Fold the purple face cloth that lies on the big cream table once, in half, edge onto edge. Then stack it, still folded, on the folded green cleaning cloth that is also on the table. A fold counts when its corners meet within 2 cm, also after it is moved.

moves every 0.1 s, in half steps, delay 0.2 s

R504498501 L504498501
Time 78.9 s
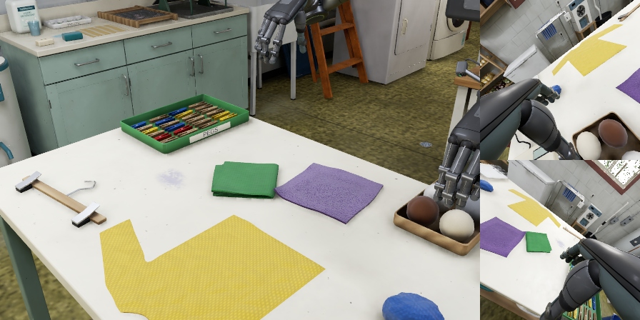C528 R531588570500600500427500432114t518487647i525624648m505625649r485625645l467623622e561574664 L598612432500600500574500568114t518513647i525376648m505375649r485375645l467377622e679606482

hold
Ri501500500r500488501l500497501
Ri502500500m502500500r500451492l502474508
Ri503500500r502430465l507437495
Rm502500500r503441437l509428462
Rr503473445l506454446
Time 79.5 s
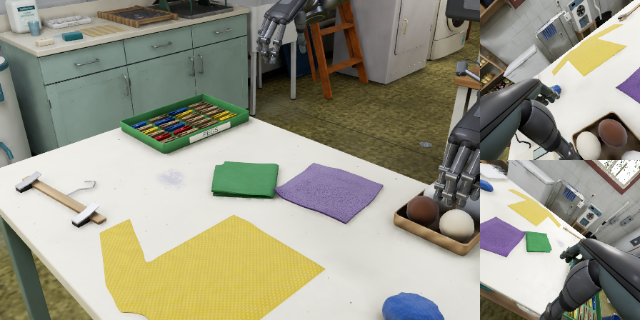C528 R531588571500600500427500432114t518487647i527624649m506625649r485591642l468606629e562574664 L598612432500600500574500568114t518513647i525376648m505375649r485375645l467377622e679606482

Rm501500500r501495470l501487457
Rl500500483 L502498498
Ri500499500r500500498l501501493
R510504482500490500500t500503501i500494501m500496500l501501496
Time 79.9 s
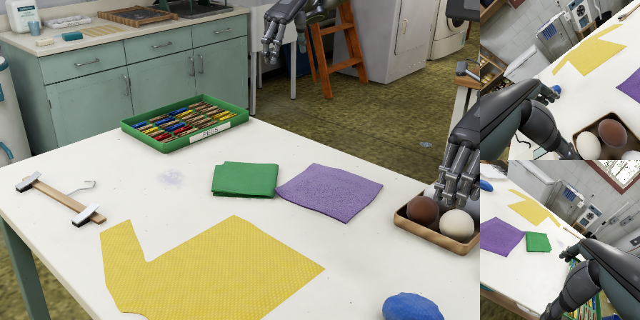C528 R531588571500600500426500432114t518487647i528624648m507625649r488548580l474545576e562574664 L598612432500600500574500568114t518513647i525376648m505375649r485375645l467377622e679606482

R518516453500476500500t500507501i500491501m500493500
R528528426502464500500t500510501i500489500m500490500
R533534413502456500500t500511500i500490500m500489500
R536536410502454500500t500510500i500490500m500489500
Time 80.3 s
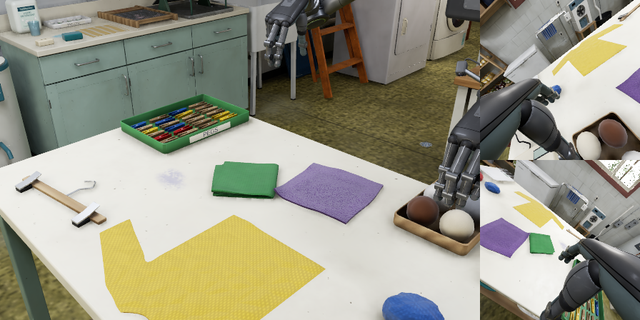C528 R533590567500600500432500427108t518492648i528616650m507619649r488548579l475546571e562577661 L598612432500600500573500568114t518513647i525376648m505375649r485375645l467377622e679606482

R536536410502454500500t500510500i500490500m500489500
R535536411500454502500t500511500i500489500m500489500
R535536411500454502500t500511500i500489500m500489500
R535536411500454500500t500510500i500490500m500489500
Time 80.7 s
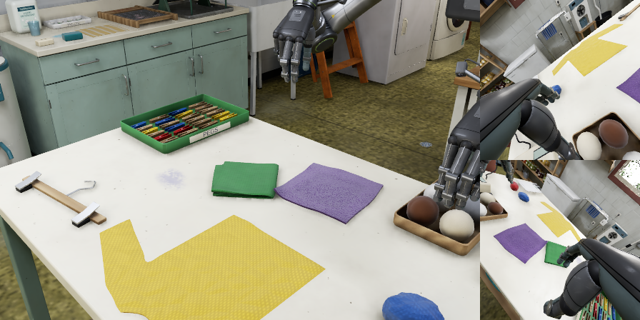C528 R538597551500600502453502412081t518505648i528602649m507605649r488548579l475546571e565591642 L598612432500600500573500568114t518513647i525376648m505375649r485375645l467377622e679606482

R535536411500454500500t500510500i500495500m500495500
R535536411502454500500t500503500i500497500m500495500
R534536409500454500500t500502500m500497500
R535536411500456500500m500499500
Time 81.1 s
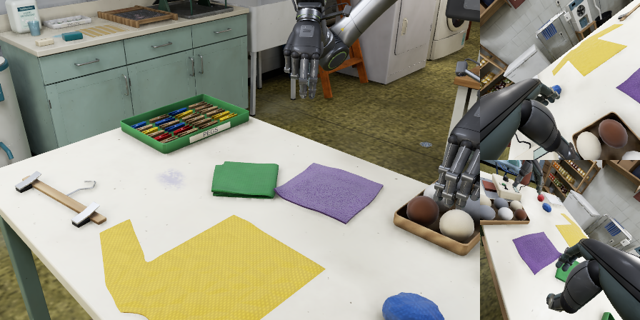C528 R544603537500600502479502402057t518518648i528592649m507594649r488548579l475546571e571601623 L598612432500600500573500568114t518513647i525376648m505375649r485375645l467377622e679606482

R535536411500456500500t500507499i500496499m500497499r500500498l500500499
R535536411500454502500t500501500i500499500m500499500r500500499l500501500
R535536411502454502500t500502500i500499500m500498500
R535536411502454500500t500499500i500502500m500500501r500500501l500500501
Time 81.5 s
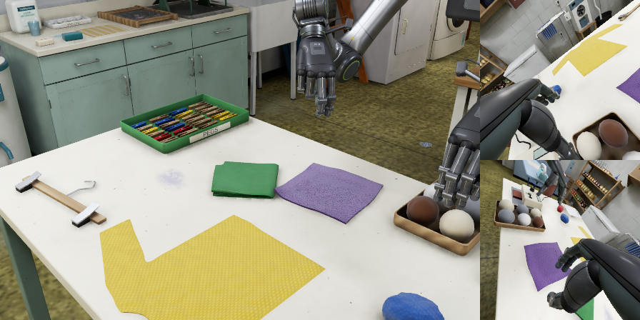C528 R549610522499600503505503400051t518521648i528589649m507591649r488548578l474546570e577605606 L598612432500600500573500568114t518513647i525376648m505375649r485375645l467377622e679606482

R535536411500454500500
R534534411500454500500
R534536411500454500500l501500500
R534536411500456502500
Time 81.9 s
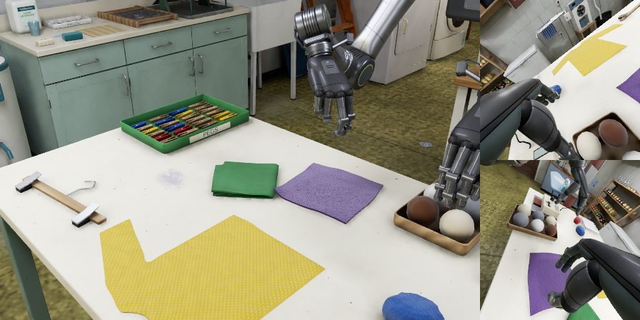C528 R554617507498600503532504405052t518521648i528590649m507590650r488548579l474546571e583606589 L598612432500600500573500568114t518513647i525376648m505375649r485375645l467377622e679606482

R535536411500456502500
R535536413500456502500
R535534413500454500500
R532538419500456500500
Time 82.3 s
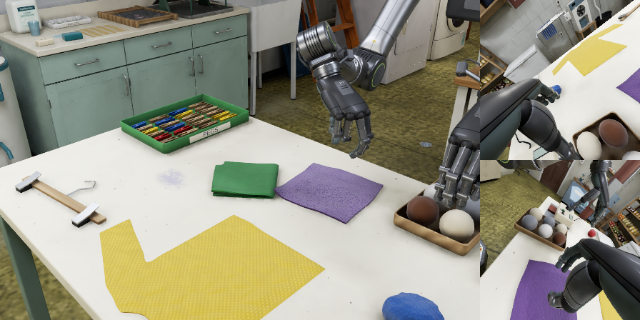C528 R560623492497600503555505417052t518521648i528591649m507590650r488548579l475547571e587602573 L598612431500600500573500568114t518513647i525376648m505375649r485375645l467377622e679606482

R530542427500460500500
R524552446500470500500
R515562468
R507554487
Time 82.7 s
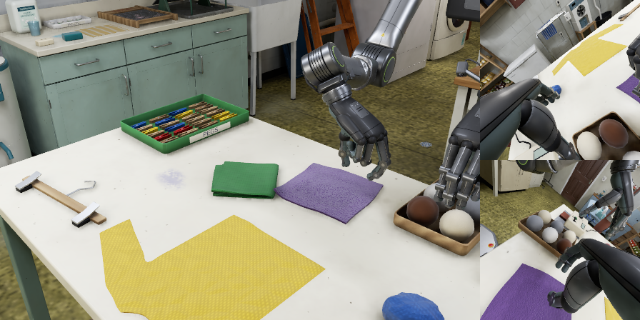C528 R565630478497600504574505433052t518521648i528591649m507590650r488548579l475547571e589594559 L598612431500600500573500568114t518513647i525376648m505375649r485375645l467377622e679606482

R502534498
R502512502498500502500
hold
hold
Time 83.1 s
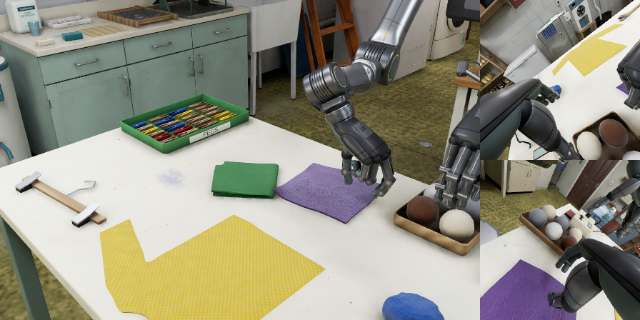C528 R566639475497600504577505437052t518521648i528591649m507590650r488548579l475547571e590592555 L598612431500600500573500568114t518513647i525376648m505375649r485375645l467377622e679606482

hold
L502498502
hold
R503496503
R503494503
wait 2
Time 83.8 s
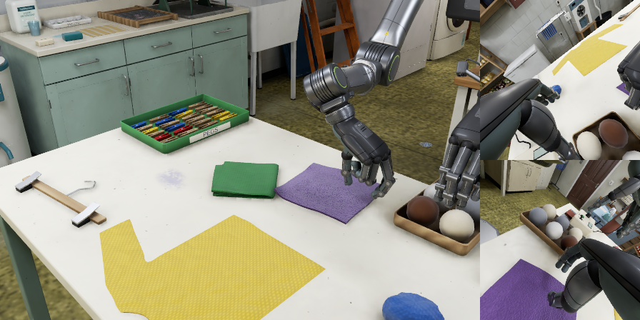C528 R566639475496600503577505437052t518521648i528591649m507590650r488548579l475547571e591592556 L598612431500600500573500568114t518513647i525376648m505375649r485375645l467377622e679606482

hold
R500512510
R501528515
R501538516502498500500
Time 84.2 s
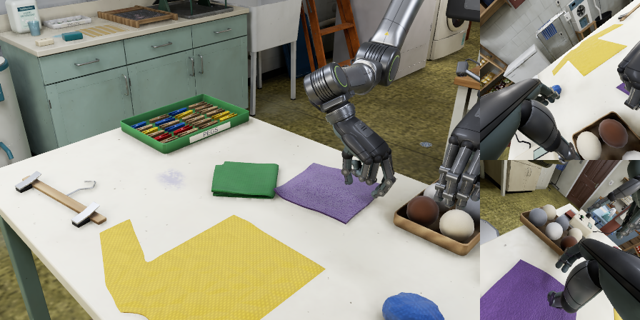C528 R566639475496600503577505437052t518521648i528591649m507590650r488548579l475547571e591593556 L598612432500600500573500568114t518513647i525376648m505375649r485375645l467377622e679606482

R502536511
R501522504
R502512502500500500500
hold
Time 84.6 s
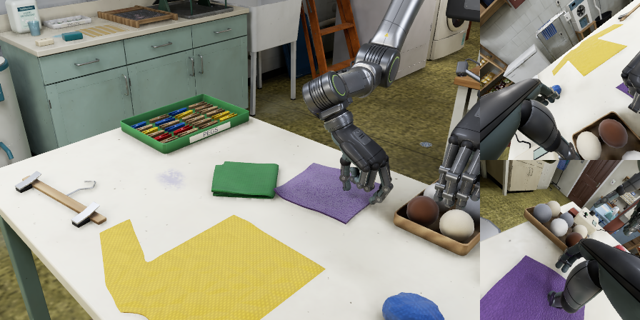C528 R566645477496600504578506438052t518521648i528591649m507590650r488548579l475547571e591594557 L598612432500600500573500568114t518513647i525376648m505375649r485375645l467377622e679606482

R502498502
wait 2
R502502502
R502504502
R502504502
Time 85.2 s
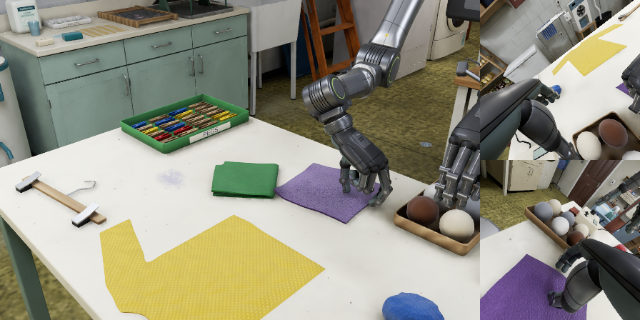C528 R566646477496600504578505438052t518521648i528591649m507590650r488548579l475547571e591594557 L598612432500600500573500568114t518513647i525376648m505375649r485375645l467377622e679606482

hold
hold
hold
R503502503
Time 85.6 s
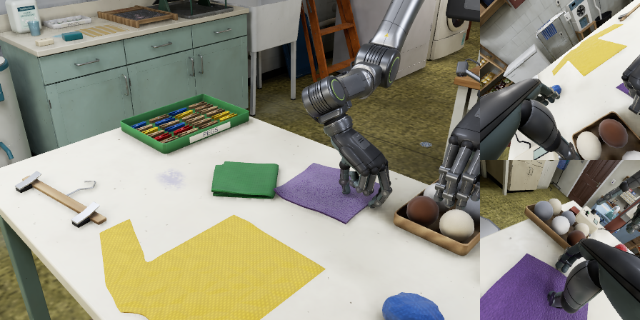C528 R566646477496600504578505437052t518521648i528591649m507590650r488548579l475547571e592594557 L598612432500600500573500568114t518513647i525376648m505375649r485375645l467377622e679606482

R503506503
hold
R502504502m500501500
hold
hold
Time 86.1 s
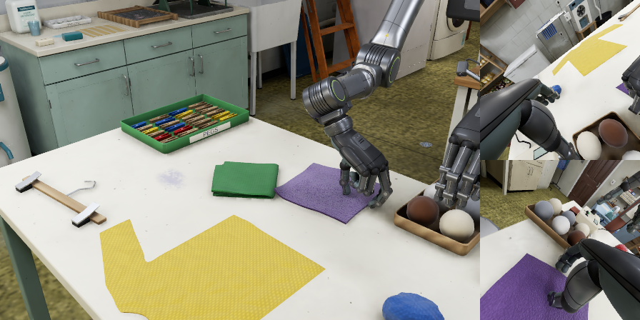C528 R566647477496600503578505437052t518521648i528590649m507590649r488548579l475547571e592594557 L598612432500600500573500568114t518513647i525376648m505375649r485375645l467377622e679606482

R502502502500500500500t500502500i500499500m500499500
Rt500505500i500496500m500496500
hold
R501502504500500500500t500504500i500496500m500496500
Rt500504500i500496500m500496500
Rt500504500i500496500m500496500
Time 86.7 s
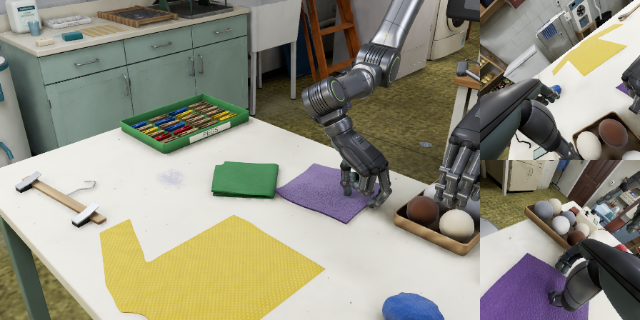C528 R566647477496600503578505437046t518524648i528588649m507586649r488548579l475547571e591594557 L598612432500600500573500568114t518513647i525376648m505375649r485375645l467377622e679606482

Rt500504500i500496500m500496500
R502502502498500500500t500505500i500496500m500496500
Ri500496500m500496500
R502502502498500498500t500505500i500496500m500496500
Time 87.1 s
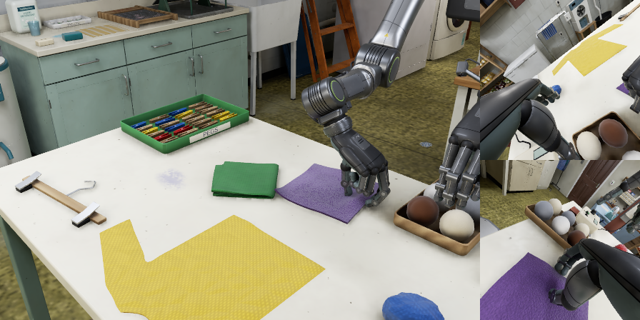C528 R566647477497600503578505437039t518526648i528585649m507582649r488548579l475547571e591594557 L598612432500600500573500568114t518513647i525376648m505375649r485375645l467377622e679606482

R502502502497500495500t500505500i500496500m500496500
R502502502495500493500t500506500i500496500m500495500
R501502504493500492500t500507499i500496500m500495500
R499502504493500492500t500502499i500496500m500495500
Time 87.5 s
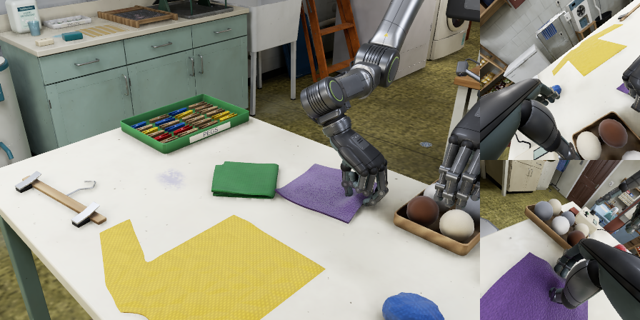C528 R566647477498600502578503437032t518528649i528580649m507577649r488548579l475547571e591594557 L598612432500600500573500568114t518513647i525376648m505375649r485375645l467377622e679606482

R501504504492500490500i500496500m500495500
R502504502492500490500i500496500m500495500
R502504502492500490500i500496500m500495500
R501504504494500490500i500496500m500495500
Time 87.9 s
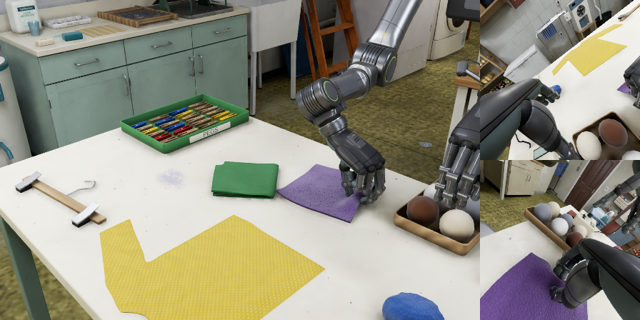C528 R566647477502600499578498437024t518530648i528575649m507570649r488548579l475547571e590594558 L598612432500600500573500568114t518513647i525376648m505375649r485375645l467377622e679606482

R501506504494500490500i500496500m500495500
R501506504492500490500i500495500m500495500
R502506502492500490500i500495500m500495500
R504506501492500490500t500500501i500495500m500495500
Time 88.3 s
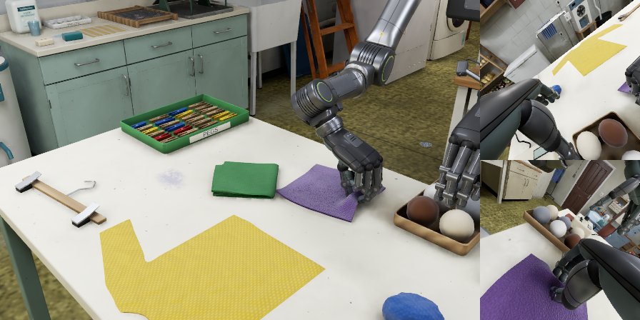C528 R566646477506600495578492438019t518530648i528570649m507564649r488548579l475547571e588594560 L598612432500600500573500568114t518513647i525376648m505375649r485375645l467377622e679606482

R516504491i500495500m500495500
R529500482i500495500
R536492477495500497500i500495500
R528484484493500494500i500494500
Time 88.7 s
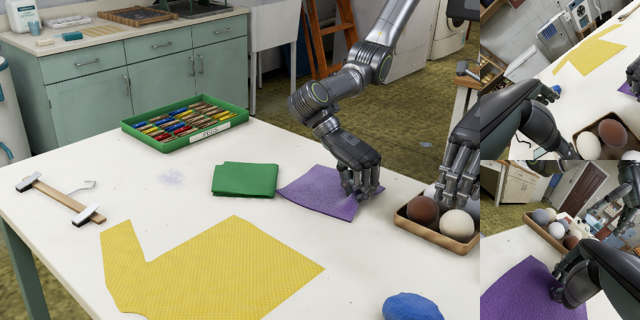C528 R566646477510599492577487438015t518528648i528564649m507558649r488548579l475547571e587593560 L598612432500600500573500568114t518513647i525376648m505375649r485375645l467377622e679606482

R506468501487500493500t500509499i499498499m500499499
R483452521480500489500t500513498i499497498m500497498r500500498l500500498
R458446542474500486500t501516497i499496498m500495497r500500496l500500497
R441452555469498483500t501513497i500498499l501500497
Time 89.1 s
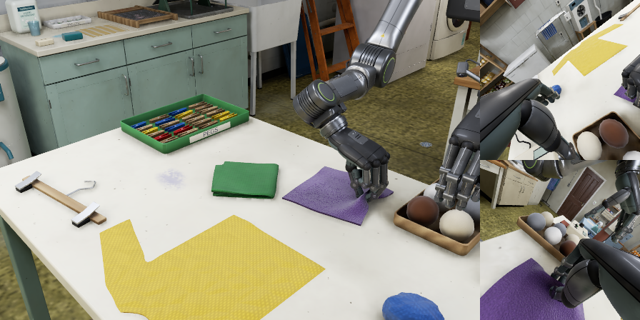C528 R570643474513598488577483439006t518533648i527557649m507556649r488548579l475547571e589595560 L598612431500600500573500568114t518513647i525376648m505375649r485375645l467377622e679606482

R429470562468496477500t501513497r500500496l501501497
R429488564469496471500r500500497l501501497
R447498548478498477500r500500497l501501497
Ri499498499r500501497l500500497
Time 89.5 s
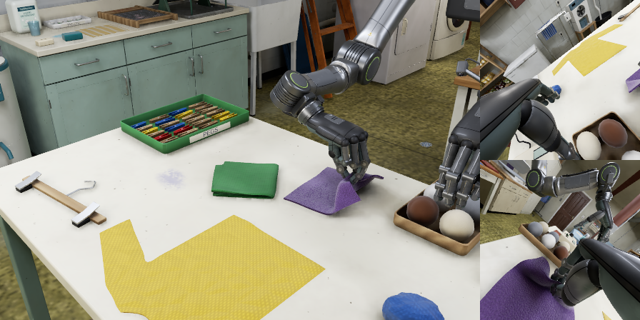C528 R561636482523593472575465444002t518536648i527555648m508557649r488548574l475547567e581596569 L598612432500600500573500568114t518513647i525376648m505375649r485375645l467377622e679606482

Rr500501497l500500497
R502496500r500501497
Rr500501497l500501497
hold
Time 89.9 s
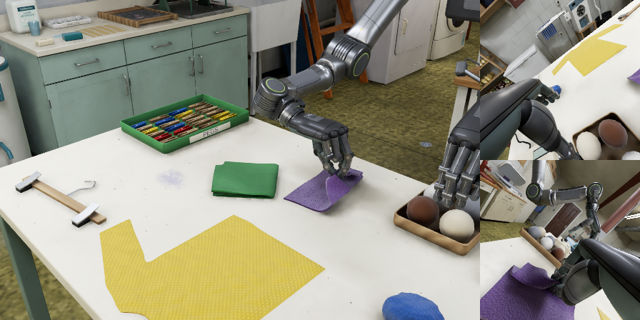C528 R555636486531589465572455447002t518536648i527555648m508557649r489548570l475548563e575593574 L598612432500600500573500568114t518513647i525376648m505375649r485375645l467377622e679606482

Rr499501498
Rr499502499l500501499
hold
Rr500502499
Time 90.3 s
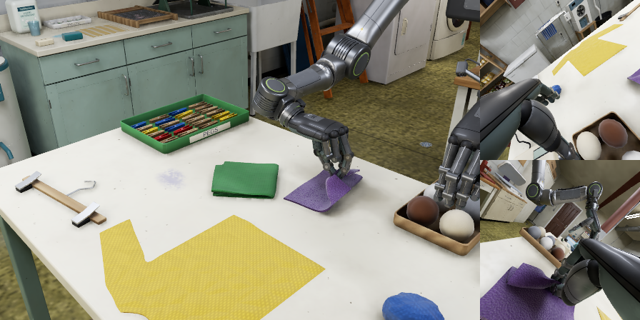C528 R555636486530589466572455447002t518536648i527555648m508557649r488549567l474549561e575592574 L598612432500600500573500568114t518513647i525376648m505375649r485375645l467377622e679606482

hold
R501498504
R488504516498504498500
R473512531497508495500
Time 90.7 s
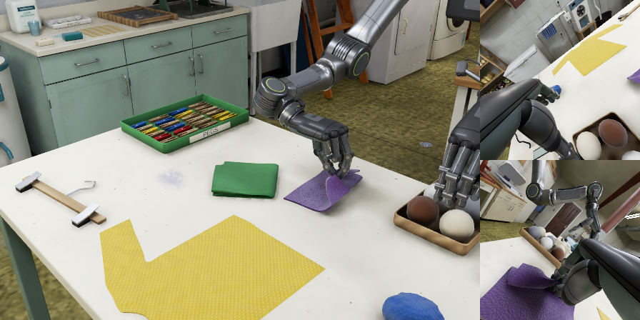C528 R555636486530589466572455447002t518536648i527555648m508557649r488551567l474550560e575592574 L598612432500600500573500568114t518513647i525376648m505375649r485375645l467377622e679606482

R462520543495510493500
R459524546493510492500
R467530540
R475532529
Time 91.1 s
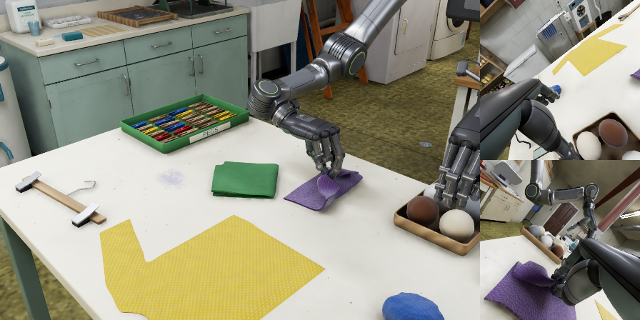C528 R551638490531587463569452445002t518536648i527555648m508557649r488551567l474550560e573592577 L598612432500600500573500568114t518513647i525376648m505375649r485375645l467377622e679606482

R488522516
R496512507
hold
Rt501513497
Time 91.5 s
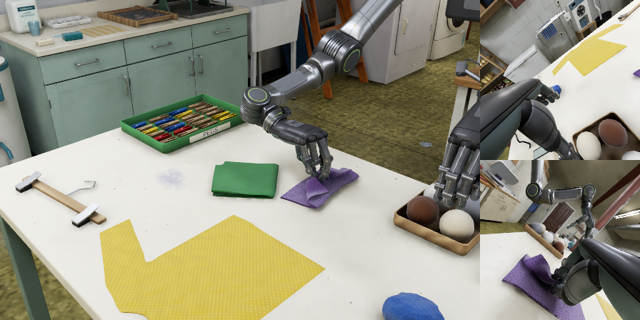C528 R546643494533586461566450445002t518536648i527555648m508557649r488551567l474550560e570591579 L598612432500600500573500568114t518513647i525376648m505375649r485375645l467377622e679606482

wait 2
R502496502503502505500t501512497i500499500m499497498r500500501l500500501
R501494504508502510500t500507498i501507501m499505499r500498504l501498503
R499494506512502513500t500500499i501516502m500516500r500496506l501498507
R499494506512502513500t500497500i502520501m500517500r500497510l501498509
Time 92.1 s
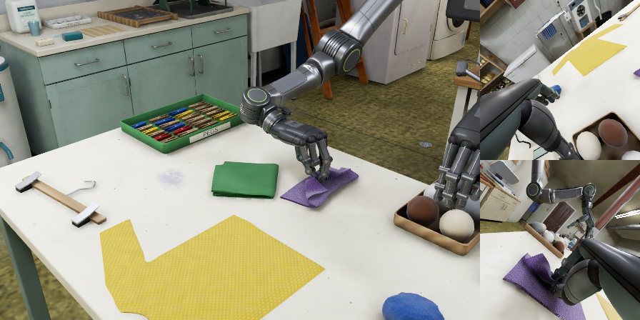C528 R546643494532586461567450445002t518536648i527555648m508557649r488551567l474550560e570591579 L598612432500600500573500568114t518513647i525376648m505375649r485375645l467377622e679606482

R499494504512502513500t500494501i500519500m500516501
R499494506511502515500t500496501i500511499m500508501l501499503
R489494514515502517500i499503499m500503500r500500502l500500501
R475494521519502518500
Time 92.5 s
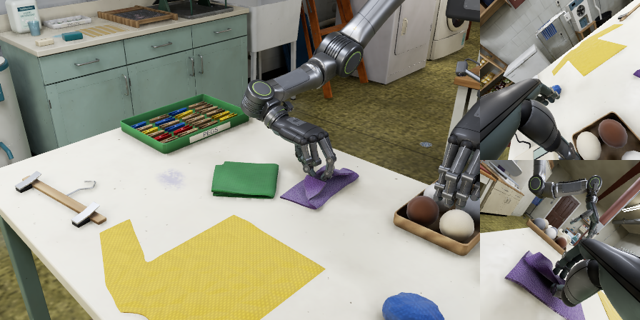C528 R545643496525591467569459440022t518535648i529575650m508575649r488547577l475547570e571593581 L598612432500600500573500568114t518513647i525376648m505375649r485375645l467377622e679606482

R461494520521502519500i500499500
R452494512523502517500
R447492501521502515500
R446484493522500511500t500499500i500502500m500502500
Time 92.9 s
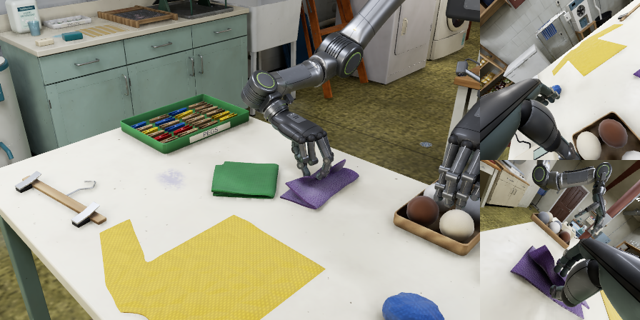C528 R541643498515596475572472436027t518533648i528578649m508578649r488547578l474547571e571593582 L598612432500600500573500568114t518513647i525376648m505375649r485375645l467377622e679606482

R449460489519500506500t500495500i500505500m500505500
R456436484518502504500t500494500i500507500m500507500
R470426479514510503500
R485430474510520502500
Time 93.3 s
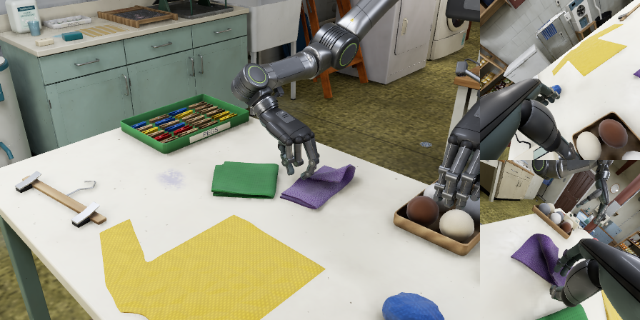C528 R531641498509599487573485434030t518532648i528580649m508580649r488547579l474547571e566583575 L598612432500600500573500568114t518513647i525376648m505375649r485375645l467377622e679606482

R494444472507532504500
R499456469507540504500
R501468467507544504500
R504470464505546503500
